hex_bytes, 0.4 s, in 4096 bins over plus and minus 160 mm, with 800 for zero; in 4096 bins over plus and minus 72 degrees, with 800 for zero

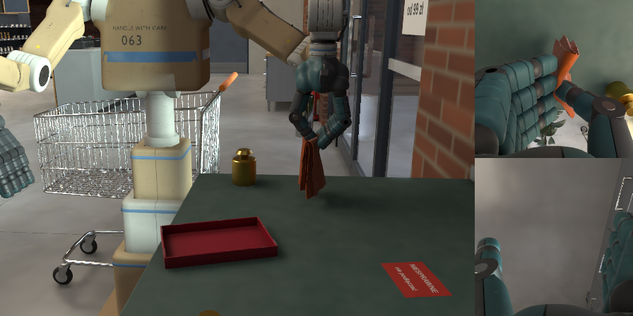R -578 323 962, 0 100 0, 100 0 -9, 156, tips 0 -96 181, 43 93 184, 14 93 184, -14 93 184, -43 93 184. L 185 245 1027, 0 100 0, -99 0 12, 0, tips 0 16 180, 43 -6 179, 14 -6 179, -14 -6 179, -43 -6 178. Camera 401, 0 28 96, 100 1 0

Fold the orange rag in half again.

8008008008008008000008008008008008008008008008008008008008008008008038037E8800800800FFF800800800800800800800800800800800800800800800
